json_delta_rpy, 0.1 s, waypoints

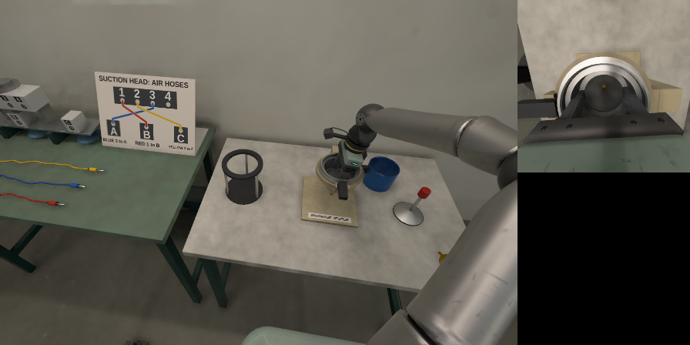R 600 -6 910, 0 17 -98, 100 4 1, 69. Base. Camera 11 163 1507, 68 11 -73, 16 -99 0

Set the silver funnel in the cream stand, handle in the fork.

{"arm": {"position": {"x": -0.2, "y": -0.1, "z": -0.5}, "rotation": {"roll": 0.0, "pitch": 0.1, "yaw": 0.0}, "grip": 0.72}, "base": {"forward": 0.0, "left": -0.2, "turn_left": 0.0}}
